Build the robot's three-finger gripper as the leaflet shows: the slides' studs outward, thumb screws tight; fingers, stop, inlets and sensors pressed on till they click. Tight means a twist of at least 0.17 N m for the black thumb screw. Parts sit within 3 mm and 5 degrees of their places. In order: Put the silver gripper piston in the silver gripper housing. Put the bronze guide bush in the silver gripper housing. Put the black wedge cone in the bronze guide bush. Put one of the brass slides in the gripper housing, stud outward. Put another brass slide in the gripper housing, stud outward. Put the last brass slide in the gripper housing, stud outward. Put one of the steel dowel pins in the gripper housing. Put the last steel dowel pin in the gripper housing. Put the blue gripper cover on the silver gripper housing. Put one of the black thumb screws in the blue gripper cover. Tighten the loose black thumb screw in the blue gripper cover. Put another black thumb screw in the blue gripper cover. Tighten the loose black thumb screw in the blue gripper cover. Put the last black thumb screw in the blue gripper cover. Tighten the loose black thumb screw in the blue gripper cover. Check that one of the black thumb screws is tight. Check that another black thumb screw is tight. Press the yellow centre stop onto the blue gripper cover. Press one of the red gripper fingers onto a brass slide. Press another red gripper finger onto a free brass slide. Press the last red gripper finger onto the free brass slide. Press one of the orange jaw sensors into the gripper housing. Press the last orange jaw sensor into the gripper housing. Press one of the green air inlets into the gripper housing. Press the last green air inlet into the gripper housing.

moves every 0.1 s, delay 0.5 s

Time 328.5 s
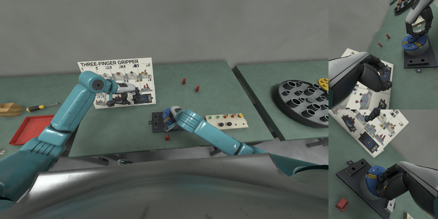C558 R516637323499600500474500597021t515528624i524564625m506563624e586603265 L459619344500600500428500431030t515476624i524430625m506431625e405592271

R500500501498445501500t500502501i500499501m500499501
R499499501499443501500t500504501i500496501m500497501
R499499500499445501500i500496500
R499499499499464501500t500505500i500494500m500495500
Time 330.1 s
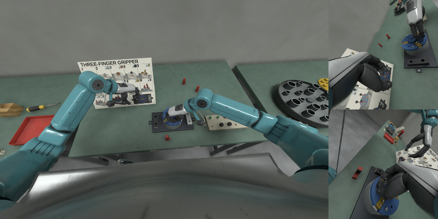C558 R516637322501600498404501528014t513533624i524562625m506561624e601586282 L459620344500600500428500431030t515476624i524430625m506431625e405592270

R500498501501516499500t511517494
Rt512516495m500497499
Ri499493498
Rt512515495
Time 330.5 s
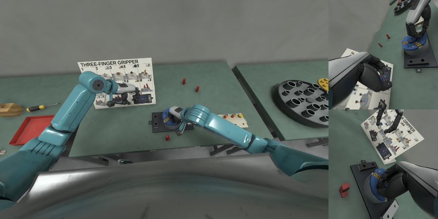C558 R516638322499600499456501590013t510533623i524560625m506561624e591600267 L459620344500600500428500431030t515476624i524430625m506431625e405592271

R498499501t507508498i499496499m500499499
Rt500501500i499499500m501500500
Rt499499500i499501500m500501500
Rt500499500i500502500m500502500
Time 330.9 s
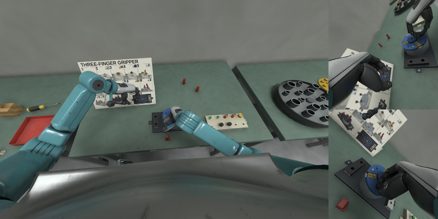C558 R516637322499600500489500599011t509534623i524561625m506559624e582605263 L459620344500600500428500431030t515476624i524430625m506431625e405592270

Rt501499500i500503500m500503500
Rt502498500i500503500m500503500
Rt502497499m500503500
hold
hold
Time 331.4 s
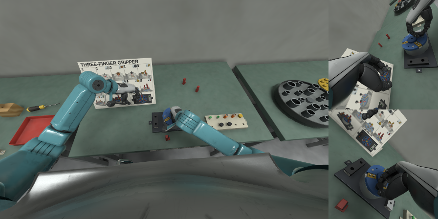C558 R516637322500600500489500599015t508531624i524562625m506559624e582605263 L459620344500600500428500431030t515476624i524430625m506431625e405592270

Rt500499500m500501500
Rt503499501i500501500m500502501
Rt504499501m500503501
R501496500t504499501i500502500
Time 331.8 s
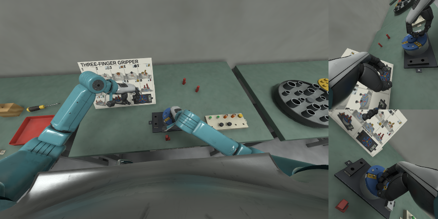C558 R516637322500600500489500599021t509528623i524565625m506563624e581605263 L459620344500600500428500431030t515476624i524430625m506431625e405592270

R501489500t503500501
R509487499500497500500t502496501i500505501m501505501
R526492498500492500500i500504500
R542498498499487500500
R550500498499484500500m500502500
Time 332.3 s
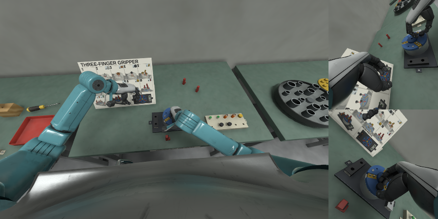C558 R516637322500600500489500599024t513527624i524566625m506566624e581605263 L459620344500600500428500431030t515476624i524430625m506431625e405592270

R553501498500483500500i500501500
R553502498500483501500
R552502497500483501500
R551501497500483500500
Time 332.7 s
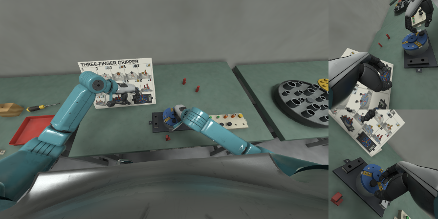C558 R523633322500600500481500598032t515523625i524570625m507570625e587603263 L459620344500600500428500431030t515476624i524430625m506431625e405592270

R551502498500483500500
R552502499500483500500
R551502498499484500500
R548501498499485500500
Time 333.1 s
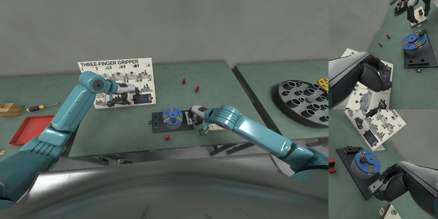C558 R545634321500600499458500591034t515523625i524571625m507571625e613588257 L459620344500600500428500431030t515476624i524430625m506431625e405592270

R545502499500486500500
R542506501500487500500
R537510503500488500500
R522513506500491501500
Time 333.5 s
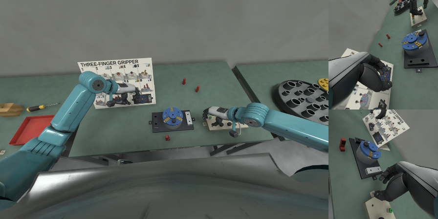C558 R567634319500600500436500577034t515523625i524571625m507571625e630564254 L459620344500600500428500431030t515476624i524430625m506431625e405592270

R507515507
R499511504
R499506502
hold
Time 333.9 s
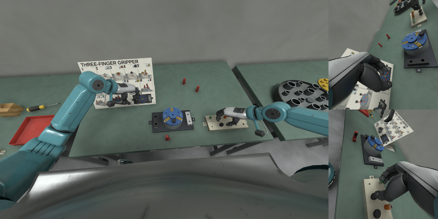C558 R585636319501600499423501563034t515523625i524571625m507571625e634548254 L459620344500600500428500431030t515476624i524430625m506431625e405592270

R499501500
hold
hold
R500500500
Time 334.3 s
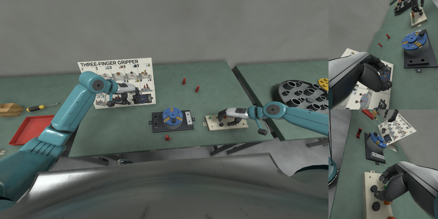C558 R589641321500600499419500559034t515523625i524571625m507571625e633553255 L459620344500600500428500431030t515476624i524430625m506431625e405592270

hold
hold
R500506500
R499511500
R499515500
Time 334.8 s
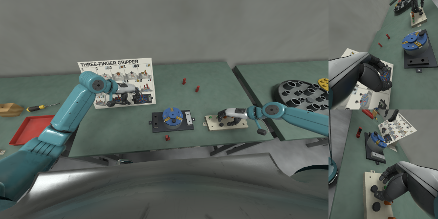C558 R589641321500600499419500559034t515523625i524571625m507571625e633554255 L459620344500600500428500431030t515476624i524430625m506431625e405592270

R500516500
R501515500
R500511500501500500500
R500506500
hold
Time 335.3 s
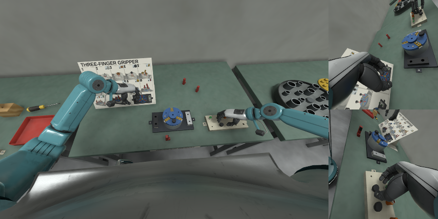C558 R589644321500600499419500559034t515523625i524571625m507571625e632556255 L459620344500600500428500431030t515476624i524430625m506431625e405592270

hold
Rt500504500i500498500m500497500
Rt500506500i500496500m500495500
Rt500506500i500495500m500495500
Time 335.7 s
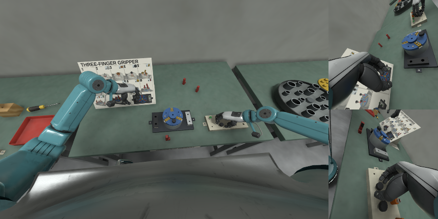C558 R589650321500600500419500559034t515523625i524571625m507571625e631561255 L459620344500600500428500431030t515476624i524430625m506431625e405592270

Rt500506500i500495500m500495500
Rt500505500i500495500m500495500
Rt500505500i500495500m500495500
Rt500505500i500495500m500495500
Rt500501500i500499500m500499500
Rt500506498i499498499m500498499
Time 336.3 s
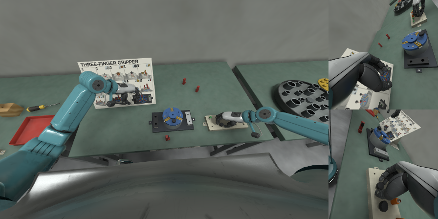C558 R589650321500600500419500559025t515527625i524568625m507567625e631561255 L459620344500600500428500431030t515476624i524430625m506431625e405592270

Rt501512496i499496499m500496498
Rt501515495i499494498m499494497
R500498500
R500495500i499492498m500493497
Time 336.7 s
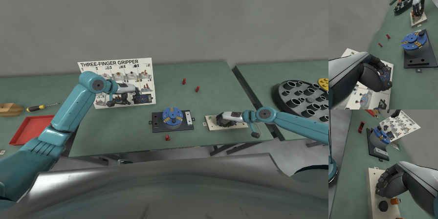C558 R589650321500600500419500559017t515531625i524563626m507562626e631561255 L459620344500600500428500431030t515476624i524430625m506431625e405592270

R500492500
R499490500
R500489500
R500489500
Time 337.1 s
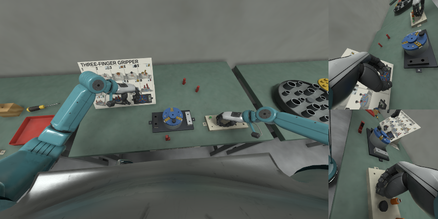C558 R589650321500600500419500559015t515533624i524563626m506562625e631561255 L459620344500600500428500431030t515476624i524430625m506431625e405592270

R500493500
hold
hold
hold
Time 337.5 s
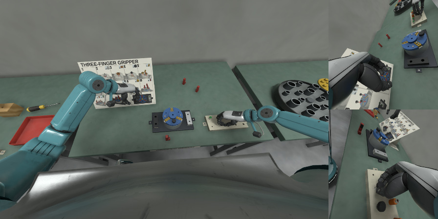C558 R589647321500600500419500559014t515533624i524563626m507562625e632559255 L459620344500600500428500431030t515476624i524430625m506431625e405592270

R497499501500497500500
R493498502500494500500
R488497503501489500500
R485496504501485499500
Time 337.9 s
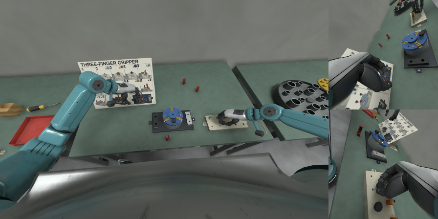C558 R589644321500600500419500559014t515533624i524563626m507562625e632556255 L459620344500600500428500431030t515476624i524430625m506431625e405592270

R482495505501483499500
R480494505501482499500
R479494505501482500500
R480494505502481500500
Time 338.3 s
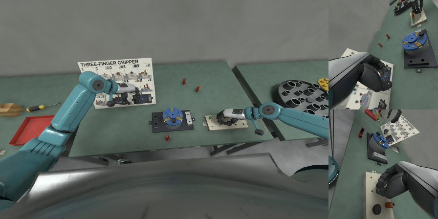C558 R587644322500600500416500554014t515533624i524563626m507562625e632557255 L459620344500600500428500431030t515476624i524430625m506431625e405592270

R480494504502481499500
R480494504501482499500
R480495505501482499500
R480495505501481499500
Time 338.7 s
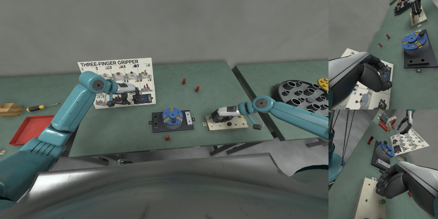C558 R579641324501600502405500531014t515533624i524563626m507562625e629563259 L459620344500600500428500431030t515476624i524430625m506431625e405592270

R480494505501481498500
R480494505501482498500e486506522
R480493505501482499500
R480493504501482499500
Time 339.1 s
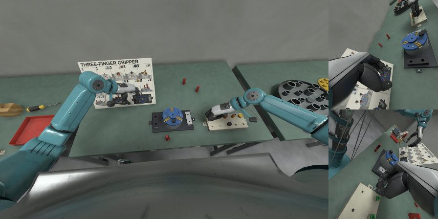C558 R571639326501600505400501504014t515533624i524563626m507562625e625568265 L459620344500600500428500431030t515476624i524430625m506431625e405592270

R480494504501481498500
R480495505501481498500
R479495505501482498500
R479495505501482498500t502513496i498492497m499494498
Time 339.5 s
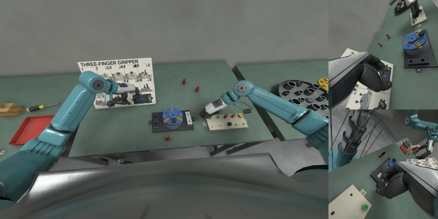C558 R562636329501600507403503477014t515533624i524563626m507562625e619572273 L459620344500600500428500431030t515476624i524430625m506431625e405591270

R480494505501482498500
R480494505501482498500
R480494505501482498500
R480494505501481497500
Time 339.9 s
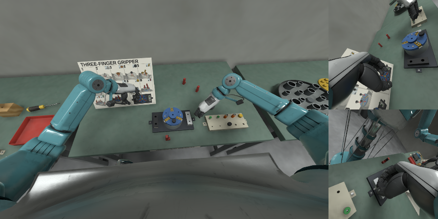C558 R554634331502600509413506451014t515533624i524563626m507562625e612575282 L459619344500600500428500431030t515476624i524430625m506431625e405591271

R480494505501481497500
R479494505501482497500
R480494505501482497500
R480494505501482497500
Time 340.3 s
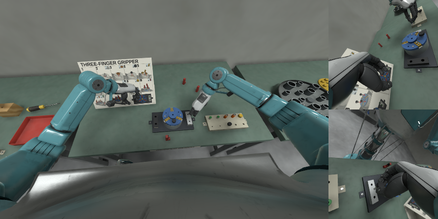C558 R545632333502599511429509430014t515533624i524563625m506561625e603575291 L459619344500600500428500431030t515476624i524430625m506431625e405591270

R480494505501482497500
R480494504501482497500
R481494504501482498500
R482497504501484498500
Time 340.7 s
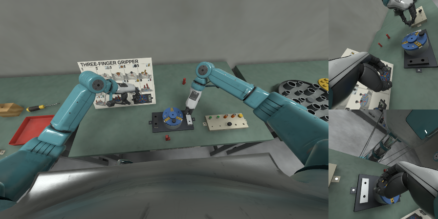C558 R537629335503599512451512414014t515533624i524563625m506561625e592575299 L459619344500600500428500431030t515476624i524430625m506431625e405591270

R488506503501489498500
R494513502501495499500
R499513500
R500507500
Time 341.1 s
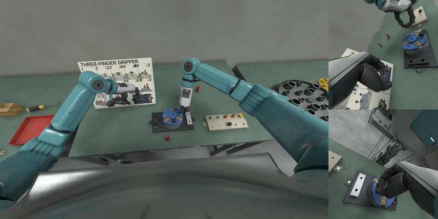C558 R528627337503599515476515404014t515533624i524563625m506561625e580572306 L459619344500600500428500431030t515476624i524430625m506431625e405591270

R500503500
hold
hold
hold
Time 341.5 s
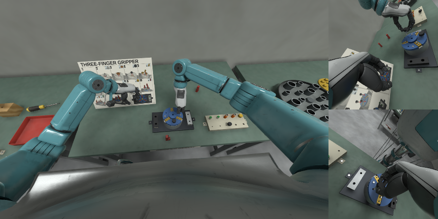C558 R524630338503599516490516402014t515533624i524563625m506561625e572571308 L459619344500600500428500431030t515476624i524430625m506431625e405591270

R498503499500500499500
R497505499
R497505499
R499504499
R500503498
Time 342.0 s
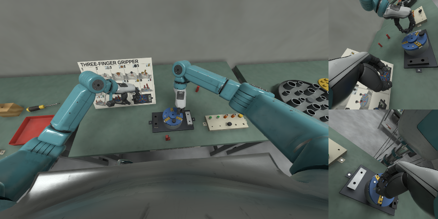C558 R524631338503599516489516402014t515533624i524563625m506561625e572572308 L459619344500600500428500431030t515476624i524430625m506431625e405592270

R500502497
R500501497
R500500497499500500500
R500500500495500500500
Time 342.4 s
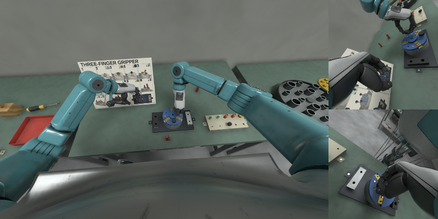C558 R523633338504599516490516402014t515533624i524563625m506561625e570572308 L459619344500600500428500431030t515476624i524430625m506431625e405592270

R500501504490500501500t501513496
R500502508488500501500e475488508
R500502508489500501500e472486510
R500502506493500501500e480490505
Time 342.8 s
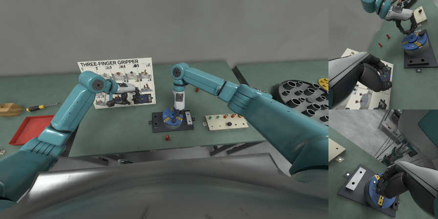C558 R523633337504599516490517402014t515533624i524563625m506561625e571573307 L459619344500600500428500431030t515476624i524430625m506431625e405592270

hold
R501501501
hold
hold
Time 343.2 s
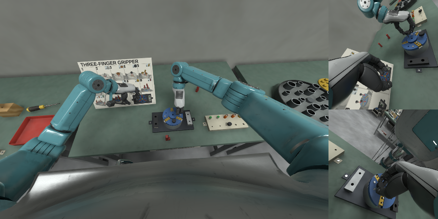C558 R523634339503600503490503401014t515533624i524563625m506561625e565571309 L459620344500600500428500431030t515476624i524430625m506431625e405592270

hold
hold
R501501499501500501500t501518494i499490497m500493497
R502503498t501519494i498489497m500492497
